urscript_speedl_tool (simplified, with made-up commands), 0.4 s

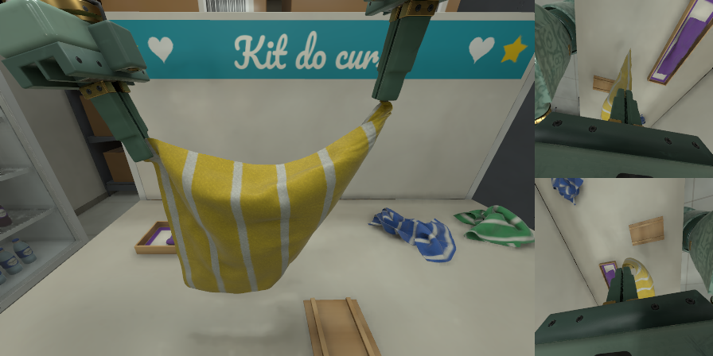R 141 -10 237, 0 99 15, 0 15 -99, 2. L -153 58 216, 26 97 4, -7 -2 100, 2. Base. Head 0 24. Camera 1222, 0 41 91, 100 0 0

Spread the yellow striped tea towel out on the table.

right: speedl(in_tool([0.038, 0.026, 0.041, -0.30, 0.02, 0.26]), a=5)
right: rq_move(255)
left: speedl(in_tool([0.010, 0.019, -0.093, 0.06, 0.49, 0.11]), a=5)
left: rq_move(255)
set_base([0.000, 0.000, 0.000])
set_head([0.00, 0.00])
